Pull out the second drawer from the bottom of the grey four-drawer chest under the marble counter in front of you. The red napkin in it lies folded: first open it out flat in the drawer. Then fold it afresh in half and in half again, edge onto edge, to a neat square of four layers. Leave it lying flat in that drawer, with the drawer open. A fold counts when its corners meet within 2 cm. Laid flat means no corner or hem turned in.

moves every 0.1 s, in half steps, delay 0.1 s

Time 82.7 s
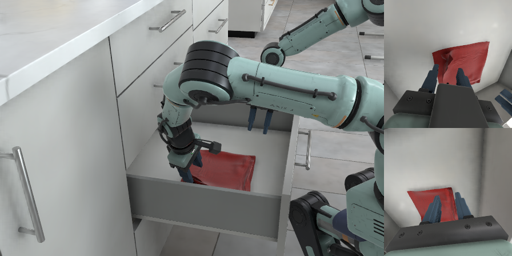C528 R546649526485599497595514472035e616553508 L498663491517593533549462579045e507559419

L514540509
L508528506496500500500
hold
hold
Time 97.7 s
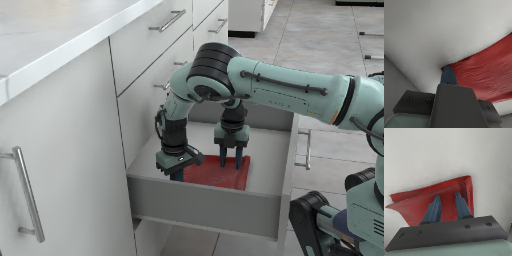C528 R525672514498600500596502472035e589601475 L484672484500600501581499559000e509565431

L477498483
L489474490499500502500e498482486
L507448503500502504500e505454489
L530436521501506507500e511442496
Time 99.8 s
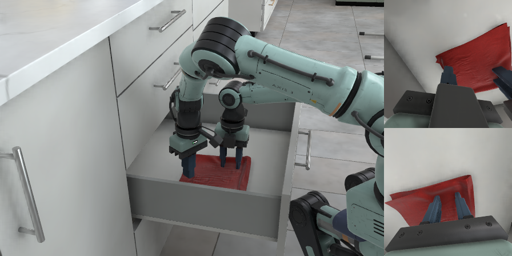C528 R525672514499600500596501472035e589601475 L493662486498600501568501573000e512553432

L481518469500440496500
L484526477500446496500
L488532483499454497500
L492536490501468498500
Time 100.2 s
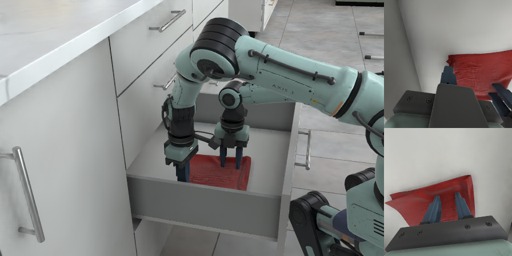C528 R525672514499600500596501472035e589601475 L490665481500600500539500592000e511555431

L497536497500480500500
L498532499
L499526502
L499518502
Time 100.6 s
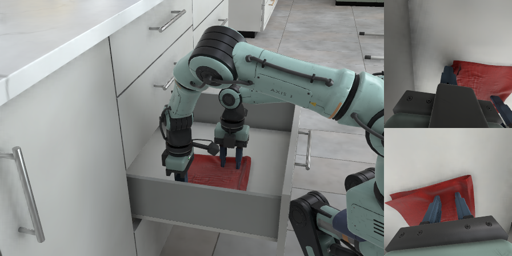C528 R525672514499600500596501472035e589601475 L489671480500600500528500596000e511559432

L500512500500500500500
L496506500
L493504501
L486504502
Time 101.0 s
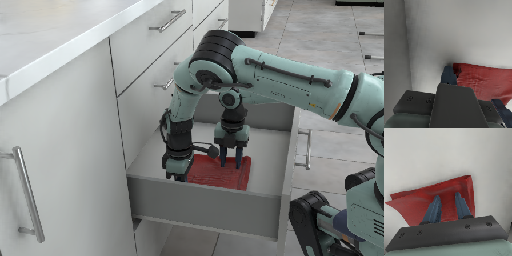C528 R526672514499600500596502472035e589601475 L489672480500600500528500596000e511560433

L480504504
L479504503
L479504503
L480504504
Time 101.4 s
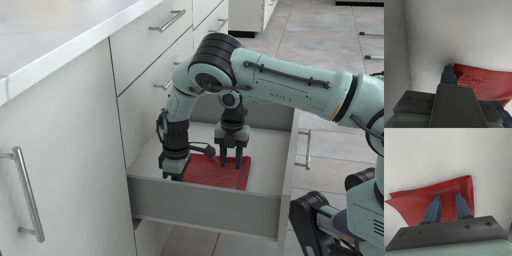C528 R525672514499600500596502472035e589601475 L486672481500600500528500596000e510562432

L483502503
L490496502
L497484501
L510460511501510503500
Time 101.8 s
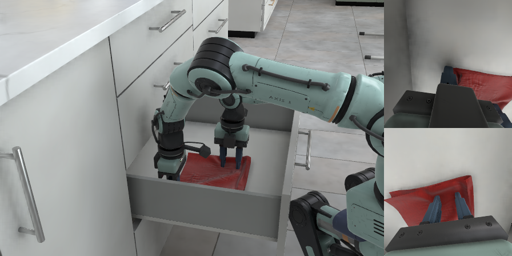C528 R525672514499600500596501472035e589601475 L483672481500600500528500596000e510562432

L524438524501522507500e512448499
L541444550502534510500
L554466565500538509500
L552494564500532504500
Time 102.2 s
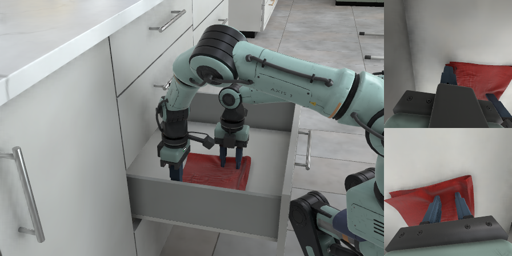C528 R525672514499600500596501472035e589600476 L486664484497600501537500593000e512556433

L537506548499522502500
L520508524500512500500
hold
hold
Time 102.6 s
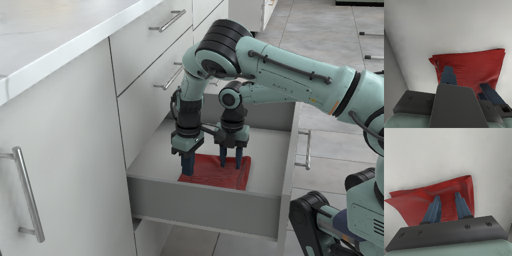C528 R525672514499600500596501472035e589600476 L493664494495600502551501586000e514557439

hold
hold
L492500494500492500511
L482498487501484503522
L467498480503474503500
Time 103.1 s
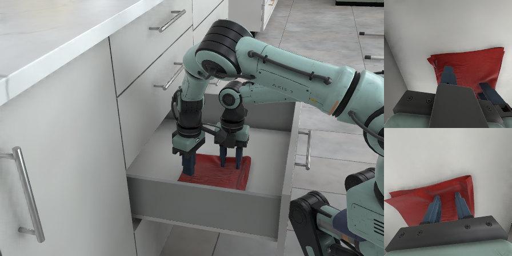C528 R525672514499600500596501472035e589600476 L493664493495600502550501587015e514556438

L460502477503468503500
L462516478503466503500
L468530483503470503500
L483536490504480502500
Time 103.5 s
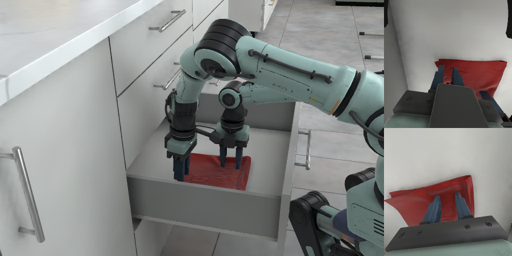C528 R525672514499600500596501472035e589600476 L487665490493600502534500594022e513557437

L491530496502490501503
L498518499
hold
hold
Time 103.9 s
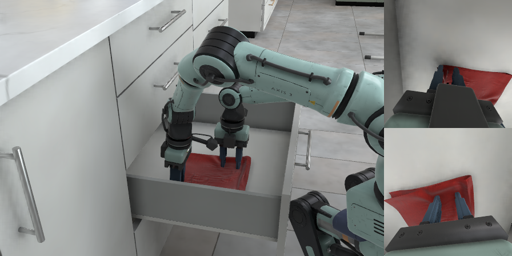C528 R525672514499600500596501472035e589600476 L486669489492600503528500596025e513560438

L500500500500500500493
hold
hold
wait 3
L500500500500500500493
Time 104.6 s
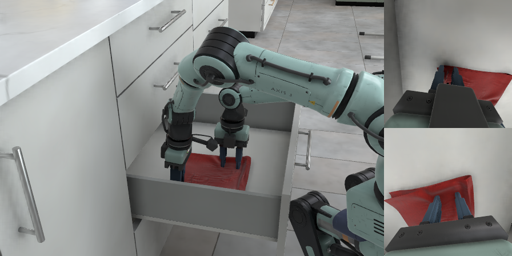C528 R525672514499600500596501472035e589600476 L486669488492600503528500596018e513560438

hold
L500500500500500500496
hold
L499500502500500500497
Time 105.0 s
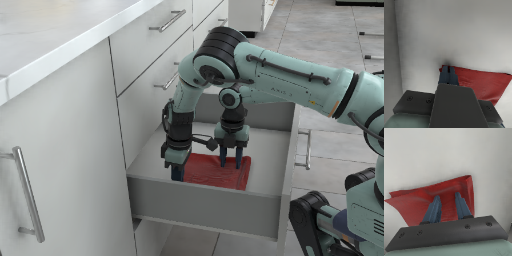C528 R525672514499600500596501472035e589600476 L486669488492600503527500596004e513559438

hold
hold
L502494501508500497500
L503484503515502496500
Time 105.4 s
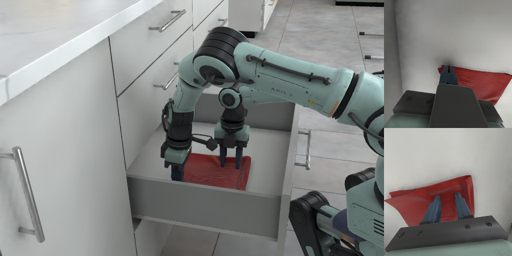C528 R525672514499600500596501472035e589600476 L485669489492600503527500596001e513559437

L506472505526502492500
L512464512534504489500
L517462515539506487500
L518464519541510488500
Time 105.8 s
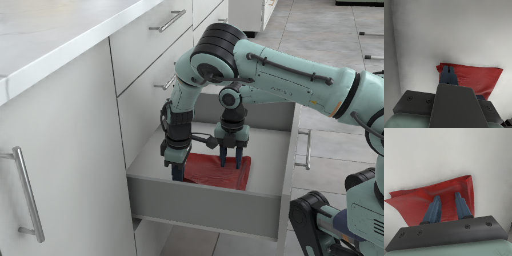C528 R525672514499600500596501472035e589600476 L487665490496598518528484595001e510555429

L521468521540510490500
L522470523542510491500
L524474524542510491500
L526478525542510491500
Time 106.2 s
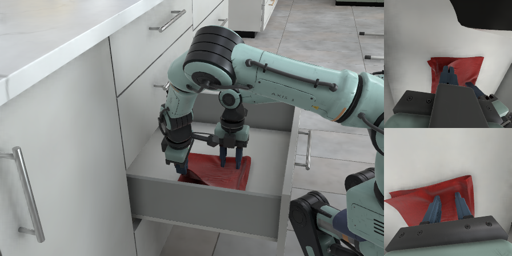C528 R525672514499600500596501472035e589600476 L491659494503591540532461586001e507555417

L526482525541510492500
L525486523539510492500
L521492521536508493500
L517494516532506493500
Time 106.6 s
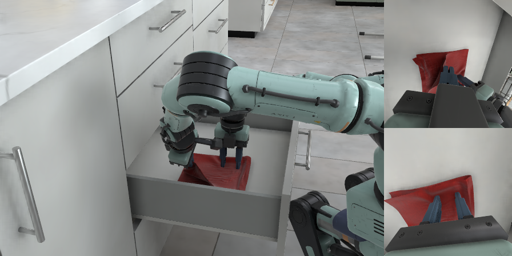C528 R525672514499600500596501472035e589600476 L495656498510579560535441573001e504565404

L514498513527504495500
L509498509520504496500
L505500504512502497500
hold
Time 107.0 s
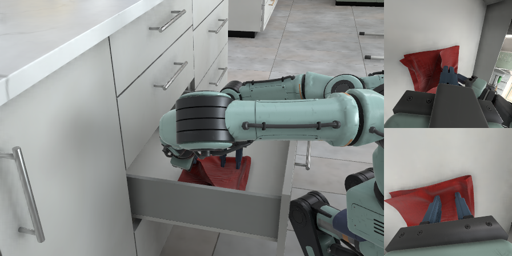C528 R525672514499600500596501472035e589600476 L497656500514569571535430562001e503575397

hold
hold
L491502491494498499500
L478506481487496500500
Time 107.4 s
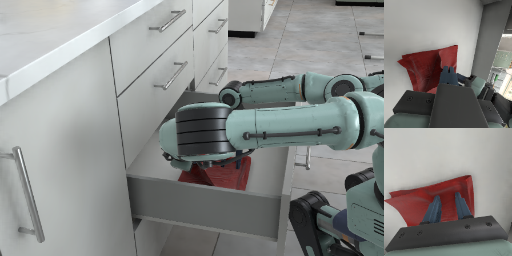C528 R525672514499600500596501472035e589600476 L497656500514568572534428561001e503576396

L465516471475492502500
L459526465465488504500e503446546
L460536464458486505500e506444564
L464540468455486506500e510446573
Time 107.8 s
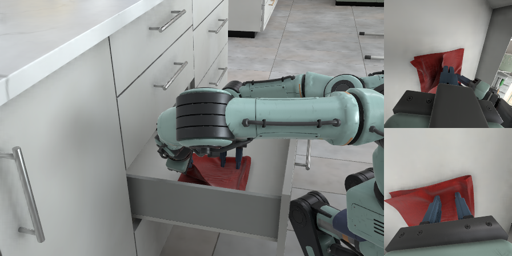C528 R525672514499600500596501472035e589601475 L492659495511578562532438572001e503568402

L470538475460488506500e512458578
L478534481466490506500e514466575
L484528486473494505500
L492522490480496506524
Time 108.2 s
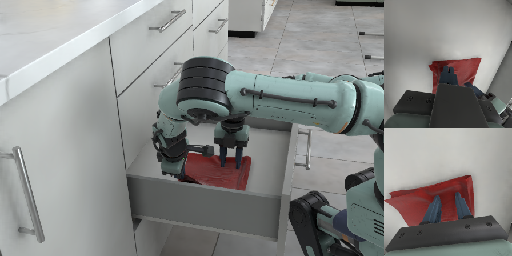C528 R525672514499600500596501472035e589600476 L487665491505590543528457586001e505562414

hold
L497506497
hold
R500504500 L500498500497500501525
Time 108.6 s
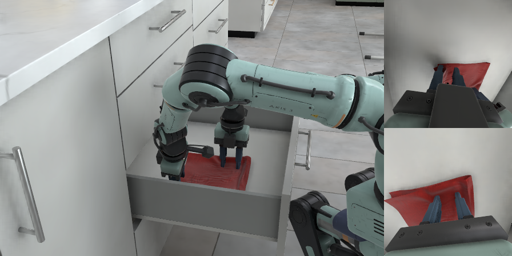C528 R525672514499600500596501472035e589600476 L486667490502593537528464589025e506561418

R500496500500500500500 L502486492486508507500
R502486501499500497500 L503470484474520514505
R503470503498500495500 L507462481471534520500
R503456508498500495503e503440546 L514462484476544520503
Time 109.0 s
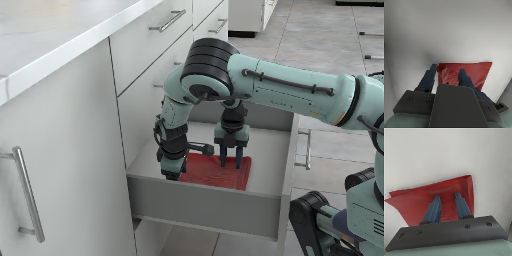C528 R526671514499600500596501472035e589599476 L486664488500596529535473590055e508555422

R506446516496500494500 L522472490484552517500
R509444524496500498504e509442546 L527480495490552513500
R512452527495502502500e527430561 L522490499494542508500
R515462525497500507500e540412580 L515496500497528503500
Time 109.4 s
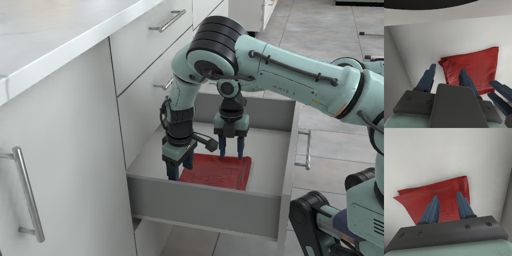C528 R527662517502600498596498472042e591588485 L490659486497598520561486578058e510550424

R517470521497500512500 L510500502497516501500
R519472520498500514503 L506500501499510502500
R520474518497500516500
R522478519499500517500
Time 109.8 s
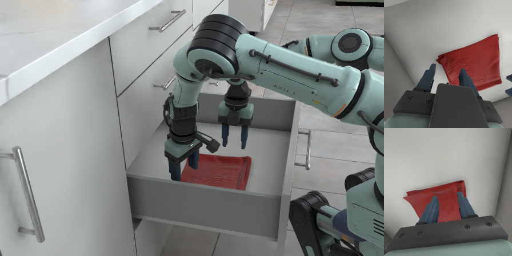C528 R529657520495600497596504472045e599574497 L491659487498598519569488571058e510550424

R518482513501500518500
R511490510502500514500
R505496503502500510500
hold
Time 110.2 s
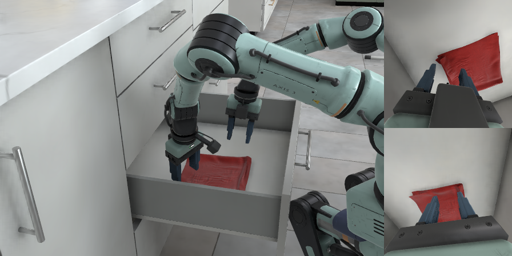C528 R532654523486599497595513472045e606566503 L492659487498598519570488571058e510550424

hold
hold
hold
L499504502495496497493
R500500500 L498508504488488497500
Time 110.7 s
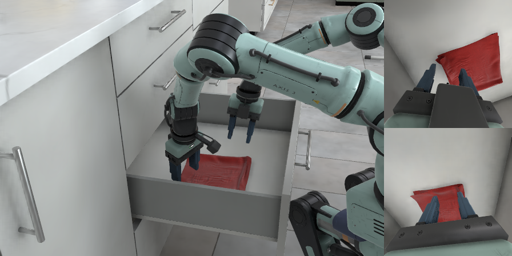C528 R532654523485599497595514472045e607566504 L492659487498598519570488571058e510550424

L497518507481480498493
L497528507478474499500
L497540507478472499493
L496550505480472500500
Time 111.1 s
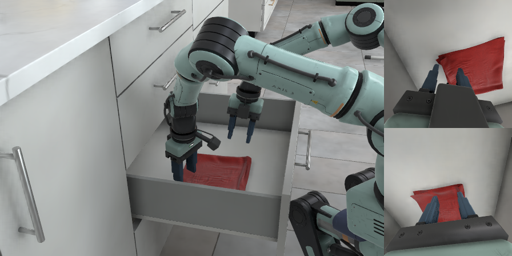C528 R532654523485599497595514472045e607566504 L491662488498600508561494579038e511555431

L496546500487480500493
L495538497e498536514
L497526497499496502493
L497522497
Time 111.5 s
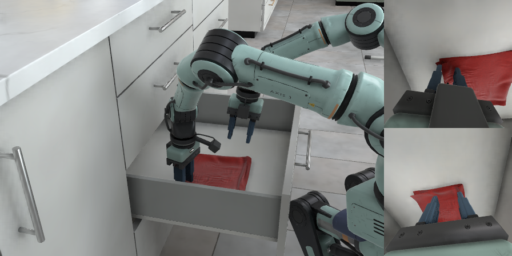C528 R532654523485599497595514472045e607566504 L490670488498600501552501585024e511561435

L500516500500500500493
L500512500
L500508500500500500493
L500508500
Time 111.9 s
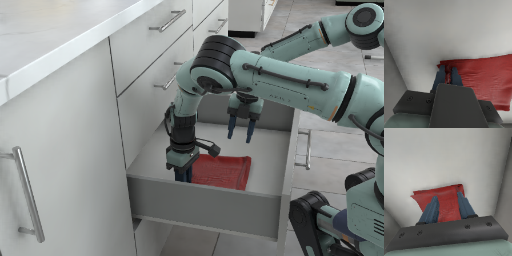C528 R532654523485599497595514472045e606566504 L490672488498600501552501586011e511563435

L500508500500500500496
hold
L501508498500502500497
hold
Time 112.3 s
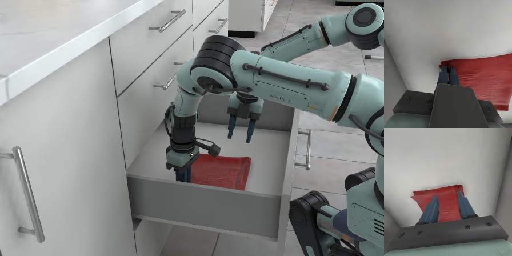C528 R532654523485599497595514472045e606566504 L490672488497600501552501586005e511563436

L501508498500500500500
hold
hold
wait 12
L498508495500500500510
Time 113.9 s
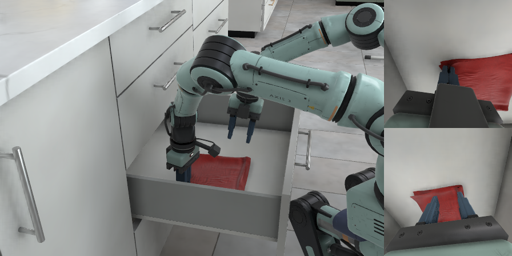C528 R532654523485599497595514472045e606566504 L490672488497600501551501586005e511563436

L497508492500500500515
L494506489
L495506487500500500508
L493506486
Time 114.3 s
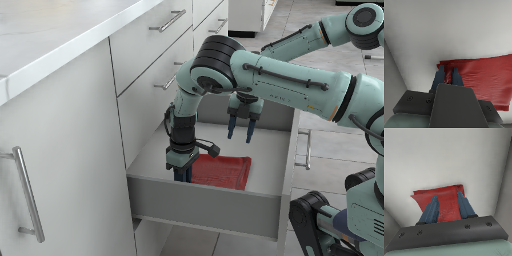C528 R532654523485599497595514472045e606566504 L489672487497600501551501586027e511562435

L495506487498500499508
L493506486498500499500
L493506486498500499506
L493506486
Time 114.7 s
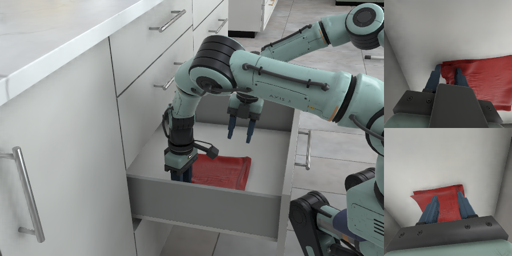C528 R532654523485599497595514472045e606566504 L488672485498600501551500586042e511562434

L494506489
L497498492
L498488495500502500509
L505462503504506500500
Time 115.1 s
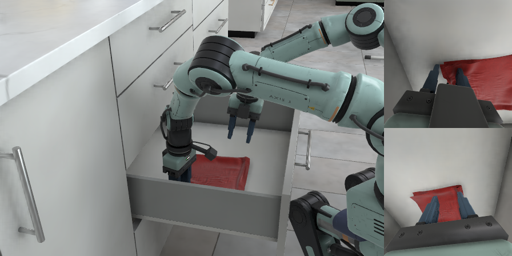C528 R532654523485599497595514472045e606566504 L488672484498600501551500586051e510562433

L513438510511512501504
L526434510515522500500
L534448507520528500500
L532470502518526499500
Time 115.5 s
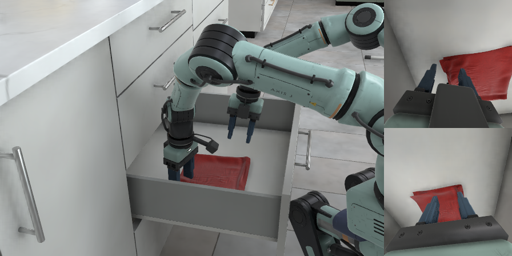C528 R532654523485599497595514472045e606566504 L490663485498600507558495581055e511552428

L524482500513520500500
L513492500
hold
L502500501
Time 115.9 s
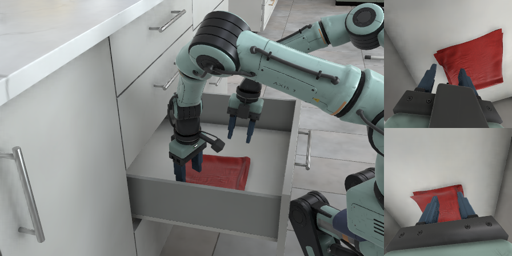C528 R532654523485599497595514472045e606566504 L494660485499599515567490574055e511549425

hold
hold
R509490515499502502503 L501496516499494502493
R516482532497504501506 L504492535497488505500
R527470556497506503500 L508490563496476509493e519508555
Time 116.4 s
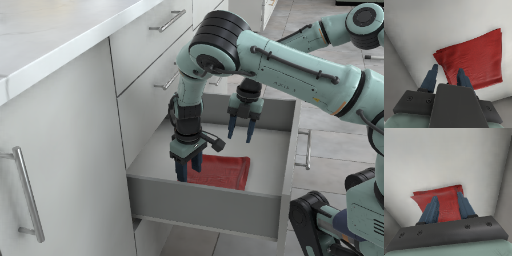C528 R533653525484599497595514471045e608565505 L495659487498599514565490575048e512549427

R532464568496508505508 L512492583495468511500e527514574
R536464574496508505500 L513498596495462515493e535522587
R535466571496506505500 L513500601498460519500
R532472565497506503500 L508504603500462520493
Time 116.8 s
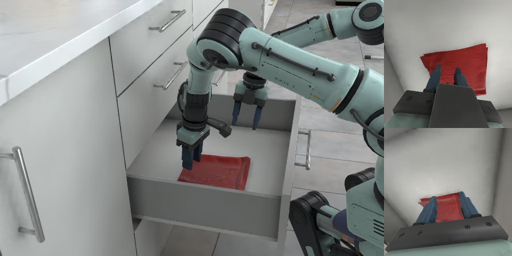C528 R539647536482598495593516467053e613564509 L496659502488599510549497587034e517552441

R530476558499504502505 L501506602501464516500
R524480544499504502500 L486512602503470512493
R521484532500504500500 L472518595504476511500
R512488521 L463526580503484508493
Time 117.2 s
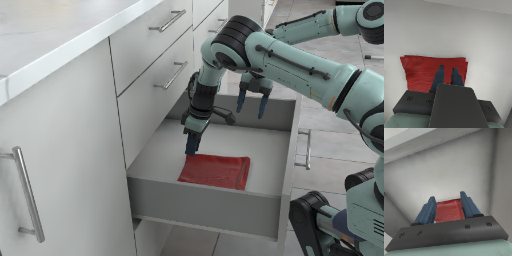C528 R543643545480598495592516465058e616565511 L495660519478597508532500595020e524562454

R510492516 L463534562502490505500
R508494512500502500500 L473536538501496503495
L484538521
L492532507502500501497
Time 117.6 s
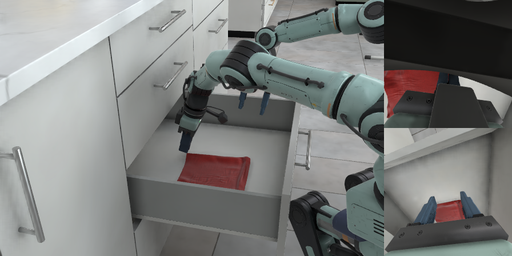C528 R544642547481598495592516463058e617565511 L490666527475597507528500596007e528575461

L497530503
L499524502
L500520500
L500514500
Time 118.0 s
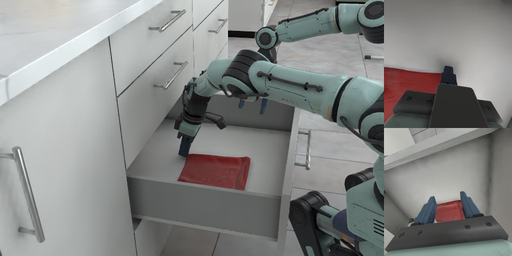C528 R544642547481598495592516463058e617565511 L489670528475597508528499596000e529579462

L500510500
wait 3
L502504501
L505504504
L506504507
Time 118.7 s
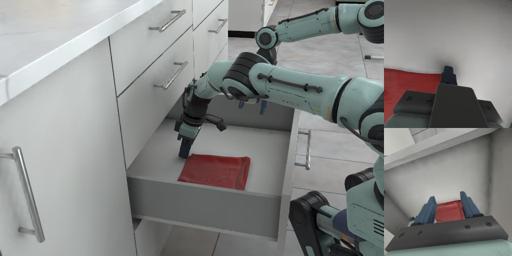C528 R544642547481598495592516463058e617565511 L489671528475597508528499596000e529580462

L509504509
L509504509
L509504509
hold
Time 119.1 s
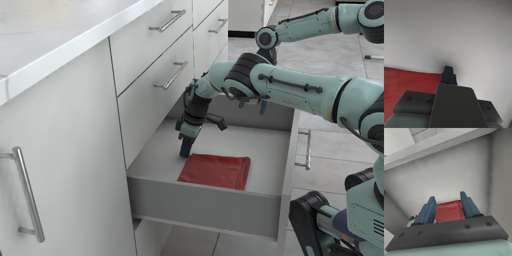C528 R544642547481598495592516463058e617565511 L490671529475597508528499596000e530581463

hold
hold
hold
L505484498
L510464492500500500513
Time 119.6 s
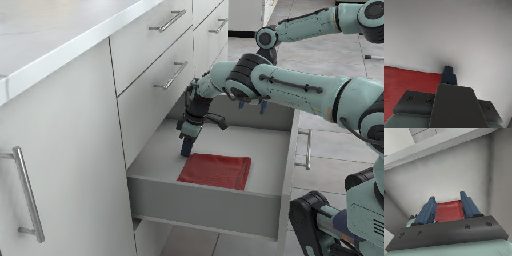C528 R544642547481598495592516463058e617565511 L491671530475597508528499596000e531581463

L513442471501500498500
L515432443504500495525e454388448
L515434419505500494500
L519438412505500494507
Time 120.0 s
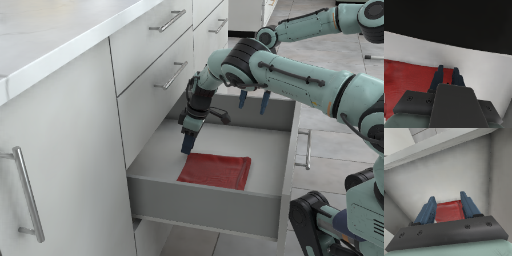C528 R544642547481598495592516463058e617564511 L493662524476597509528498596025e525564456

L520448414502502492500
L517458424502502492503
L513470438
L510480454500500496500
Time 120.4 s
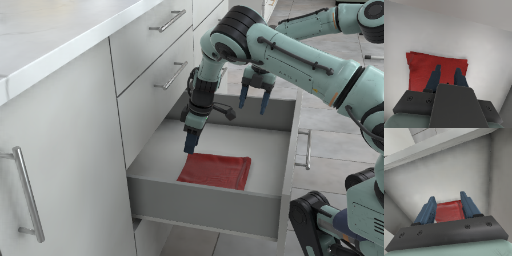C528 R544642547481598495592516463058e617564511 L496654510480597511529495596035e521549446

L506490472
hold
hold
hold
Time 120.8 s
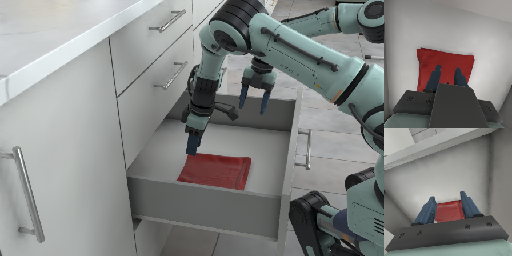C528 R544642547481598495592516463058e617564511 L497652506481598511528495596035e521546444

L508490484498502499505
L516478466498504499512
L527460437498508499500
L532450420498512499506e512426441
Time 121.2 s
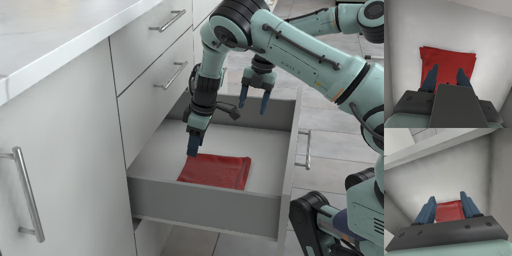C528 R544642547481598495592516463058e617564511 L499649501482598511530495595047e522541441

L536444409496514498500
L537444405497516497504
L538442403495516496500
L537444405496516494500
